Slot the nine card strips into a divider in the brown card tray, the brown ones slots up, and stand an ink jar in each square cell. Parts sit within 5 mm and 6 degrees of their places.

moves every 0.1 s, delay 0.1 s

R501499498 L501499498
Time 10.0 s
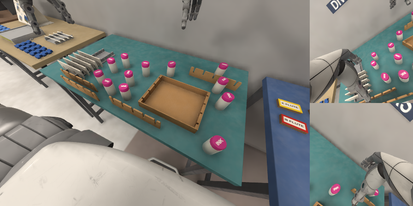C554 R533535387500600500540500592104t509490633i525612635m507613635r489613631e582502301 L410532362500600500460500408104t509510633i525388635m507387635r489387631e360547296

B497504500
B491514500
L498499498 B482527500
B474538500
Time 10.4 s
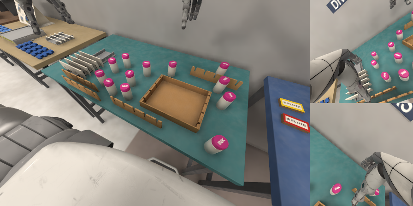C554 R533536387499600500540501592104t509490633i525612635m507613635r489613631e582502301 L409532362499600500460500408104t509510633i525388635m507387635r489387631e360547296

B469545501
B468548501
B469546500
B473540500
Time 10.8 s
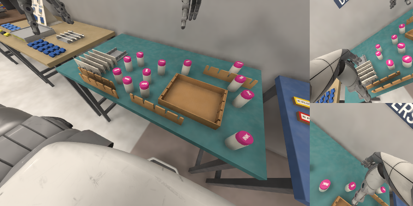C554 R533535387500600500540500592104t509490633i525612635m507613635r489613631e586502302 L410532362500600500460500408104t509510633i525388635m507387635r489387631e364547297

B480529500
B490516501
hold
hold
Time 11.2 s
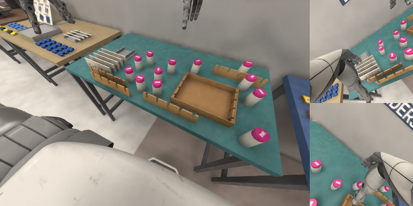C553 R534535388500600500540500592104t509490633i525612635m507613635r489613631e585503301 L411532362500600500460500408104t509510633i525388635m507387635r489387631e362546297

hold
hold
hold
hold
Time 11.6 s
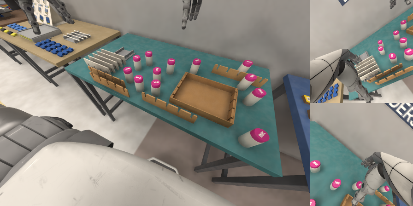C554 R533535387500600500540500592104t509490633i525612635m507613635r489613631e582503301 L410532362500600500460500408104t509510633i525388635m507387635r489387631e360547296

hold
hold
hold
hold
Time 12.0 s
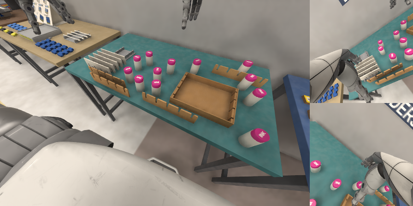C554 R533536387500600500540500592104t509490633i525612635m507613635r489613631e582503301 L410532362500600500460500408104t509510633i525388635m507387635r489387631e360546296

hold
hold
hold
Re499499502 Le500499499
R501500498
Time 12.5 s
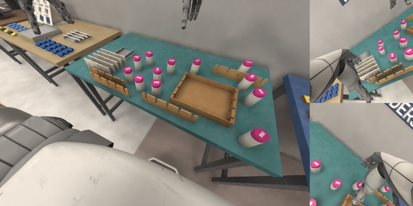C554 R533536387500600500540500592104t509490633i525612635m507613635r489613631e582502301 L410532362500600500460500408104t509510633i525388635m507387635r489387631e360547296

Re500497503 L501500498e499499498
Re500497503 Le499499498
Re500494503 Le499498497
Re501495503 Le499498497
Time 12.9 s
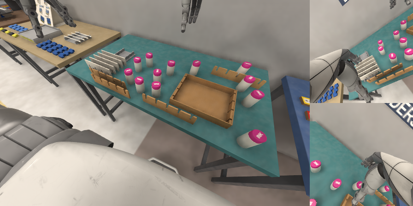C554 R533539387500600500540500592104t509490633i525612635m507613635r489613631e583504302 L410535362500600500460500408104t509510633i525388635m507387635r489387631e360549295

Re501494503 Le499497497
Re501494503 Le499497497
Re501493503 Le499497496
Re501493504 Le499496496
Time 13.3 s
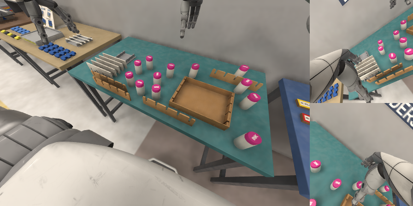C554 R533544387500600500540500592104t509490633i525612635m507613635r489613631e585507302 L410541362500600500460500408104t509510633i525388635m507387635r489387631e360554294

Re502492504 Le499496495
Re502492504 Le500496494
Re501491504 Le500495494
Re501491504 Le500495494
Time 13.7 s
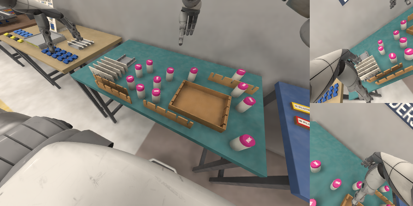C554 R534552387500600500540500592104t509490633i525612635m507613635r489613631e587510303 L410549362500600500460500408104t509510633i525388635m507387635r489387631e359560292

Re501490504 Le500494493
Re501490504 Le500494492
Re501490504 Le501494492
Re500490504 Le501494492
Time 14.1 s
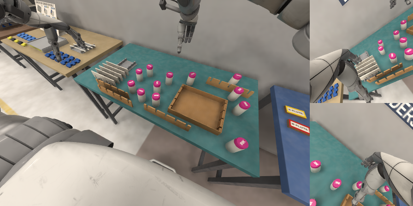C554 R533560387500600500540500592104t509490633i525612635m507613635r489613631e588514304 L410557362500600500460500408104t509510633i525388635m507387635r489387631e359565289

Re500490504 Le501493492
Re500490504 Le501493492
Re499490503 Le502493492
Re499491503 Le502493492
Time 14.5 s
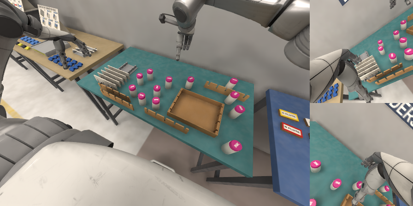C554 R533570387500600500540500592104t509490633i525612635m507613635r489613631e589519305 L410566362500600500460500408104t509510633i525388635m507387635r489387631e360572285

Re499491503 Le502492492
Re499491503 Le502492492
Re499491503 Le502492492
Re498492503 Le503492493
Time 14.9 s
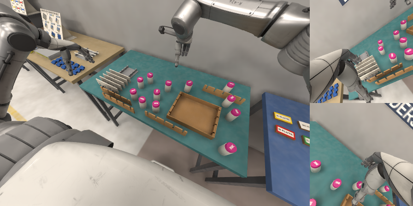C554 R533579387500600500540500592104t509490633i525612635m507613635r489613631e590523306 L410575362500600500460500408104t509510633i525388635m507387635r489387631e360578281

Re498492503 Le503492493
Re498492503 Le503492493
Re498492503 Le503492493
Re498492503 Le503492493
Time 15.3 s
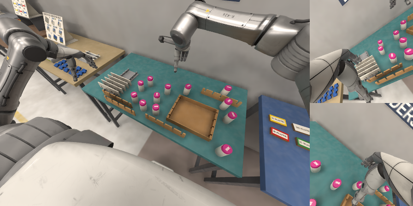C554 R534588387500600500540500592104t509490633i525612635m507613635r489613631e590529307 L410585362500600500460500408104t509510633i525388635m507387635r489387631e362585278

Re497492503 Le504491493
Re497492503 Le504490493
Re497492502 Le504491493
Re497493502 Le504491494
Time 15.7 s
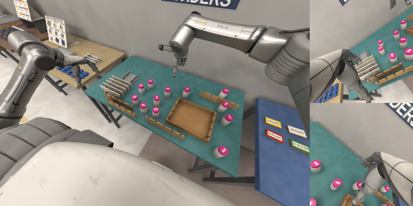C554 R533597387500600500540500592104t509490633i525612635m507613635r489613631e590533307 L410594362500600500460500408104t509510633i525388635m507387635r489387631e363590274

Re497493502 Le505491494
Re497494502 Le504492495
Re497495502 Le503494496
Re497497501 Le503495498
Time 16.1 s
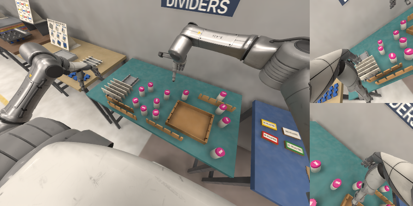C554 R534605387500600500540500592104t509490633i525612635m507613635r489613631e590538308 L410602362500600500460500408104t509510633i525388635m507387635r489387631e365594271

Re497497501 L500497499e503495499
R501498498 Le502495499
hold
Re497499501 Le501497500
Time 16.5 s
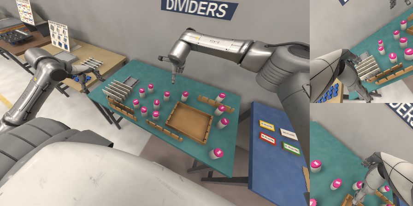C554 R534609387500600500540500592104t509490633i525612635m507613635r489613631e589540308 L410605362500600500460500408104t509510633i525388635m507387635r489387631e366596269

hold
hold
hold
hold
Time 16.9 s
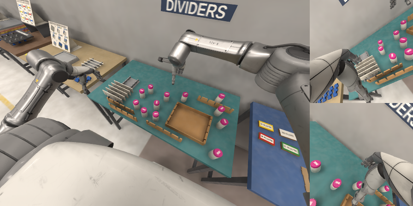C554 R534610387500600500540500592104t509490633i525612635m507613635r489613631e589541308 L410607362500600500460500408104t509510633i525388635m507387635r489387631e366597269

hold
Rr500498500
Rr499474500
Ri501500500r499442481
Rr500437454
Rr501462446
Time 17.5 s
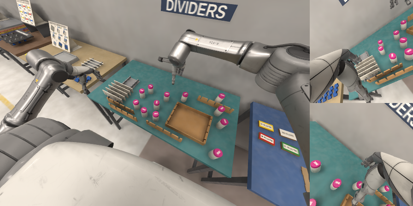C554 R534610387500600500540500592104t509490633i525612635m507613635r488596632e589541308 L410607362500600500460500408104t509510633i525388635m507387635r489387631e366597269

Rr502487464
hold
Rr501500493
hold
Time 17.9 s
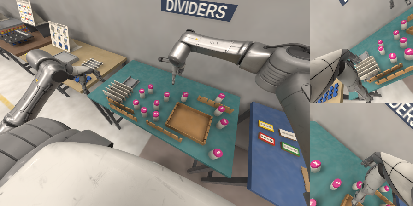C554 R534610387500600500540500592104t509490633i526612635m507613635r489543576e589541308 L410607362500600500460500408104t509510633i525388635m507387635r489387631e366597269

R499499498500500501500
R496500497500501503500
R492501495500503506500e498500500
R488502493500504509500e499501500
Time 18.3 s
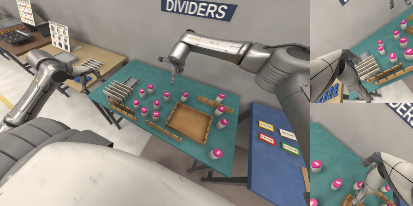C554 R533610387498600500541501591104t509490633i526612635m507613635r490544571e589541308 L410607362500600500460500408104t509510633i525388635m507387635r489387631e366597269

R484503491500506513500e500503501
R481504489500508516500e502506500 L501499498
R477504488499509519500e502505499
R474504485498511522500e503506500
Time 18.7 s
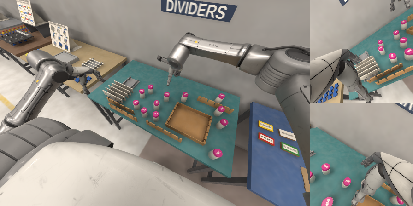C554 R527612385484599500546507588104t509490633i526612635m507613635r490544571e590542308 L410607362500600500460500408104t509510633i525388635m507387635r489387631e366597269

R471501483496513525500e505506499
R469500481494516527500e505506499
R467498479492518529500e504508498 Le500499502
R466496478489520531500e505509498
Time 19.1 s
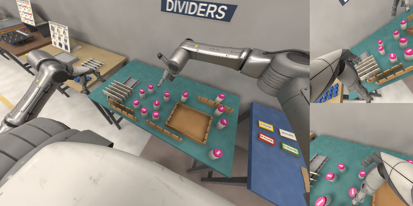C554 R512613378450586502557531576104t509490633i526612635m507613635r490544571e592544307 L410607362500600500460500408104t509510633i525388635m507387635r489387631e366597269

R467493476486523533500e507510497
R468491475483525535500e509509496
R470488475480527536500e509508496
R473487475476529536500e507511497
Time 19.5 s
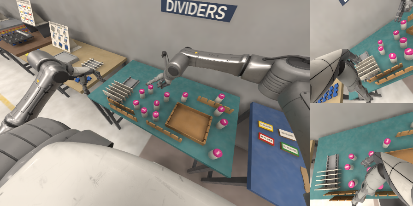C554 R496610369418556511554570548104t509490633i526612635m507613635r490544571e595547306 L410607362500600500460500408104t509510633i525388635m507387635r489387631e366597268

R475485475471531536500e508512496
R479484475467532536500e509514495
R482483476463533536500e509512495
R486485477459533535500e510515494
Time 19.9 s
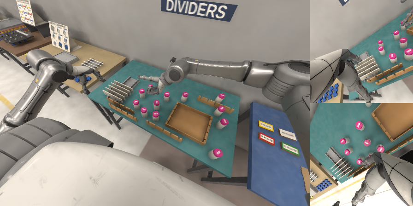C554 R486604361408524532526597502104t509490633i526612635m507613635r490544571e599549304 L410607362500600500460500408104t509510633i525388635m507387635r489387631e366596269

R489485479455533534500e510514494
R493486480452533533500e511515493
R495489480449533533500e510517493
R497490480447532532500
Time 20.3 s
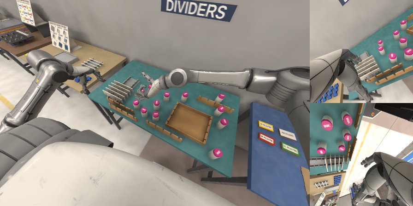C554 R481597354429515569459571442104t509490633i526612635m506613635r490544571e603552302 L410607362500600500460500408104t509510633i525388635m507387635r489387631e366597269

R499490486444533533500
R504487504446536535500
R513488527454539532500
R524495543461541526500e504505497
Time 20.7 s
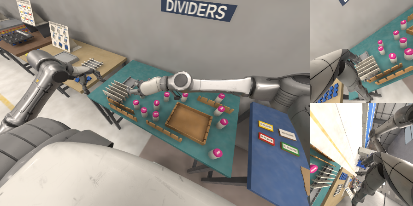C554 R481594350452546575414491450104t509490633i526612635m506613635r490544571e607555300 L410607362500600500460500408104t509510633i525388635m507387635r489387631e366597269

R533506548465543521500e502505498
R542520543466544517500e501503499
R542529530466544515500e500500500
R526532506465542516500e492498505
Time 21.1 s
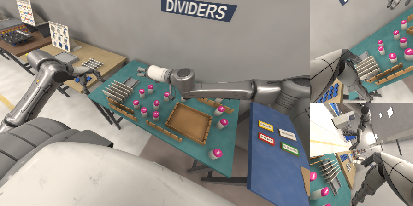C554 R492596366473571565412455513104t509490633i526612635m506613635r490544571e608556299 L410607362500600500460500408104t509510633i525388635m507387635r489387631e366597269

R504530479466540517500e483498510
R492527462468538515500e479497512
R492527455471535512500e476495513
R498526454475534508500e477493512
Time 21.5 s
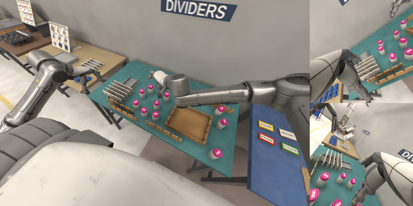C554 R499611363482594530456466583104t509490633i526612635m506613635r490544571e603555301 L410607362500600500460500408104t509510633i525388635m507387635r489387631e366597269

R505524454479532503500e478493511
R510522454483530500500e479494510
R514518456486527497500e480493509
R515514459489524495500e479492509
